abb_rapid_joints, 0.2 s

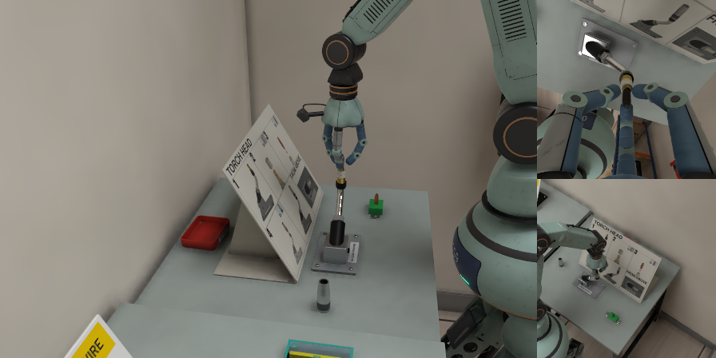R joints 27 5 128 5 41 81, 307 -160 217, 0 0 -100, -36 -93 0, 18, tips 0 -17 147, 15 9 147, -15 9 147. Torso joints 280. Base. Camera 466 945 722, 1 -90 -44, -100 1 -4
MoveAbsJ [27.1,4.9,127.5,5.2,41.0,80.5], vmax, fine, tool0;
g_MoveTo 18.5;
Set_thumb [0.0,-17.2,146.9];
Set_index [14.9,8.6,146.7];
Set_middle [-14.9,8.7,146.9];
Set_torso [280.0];
Set_base [0.0,0.0,0.0];

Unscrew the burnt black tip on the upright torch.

MoveAbsJ [27.1,4.8,127.5,5.2,41.1,110.3], vmax, fine, tool0;
Set_index [14.6,8.3,146.7];
Set_middle [-14.9,8.8,146.8];
Set_base [-0.1,0.0,0.0];
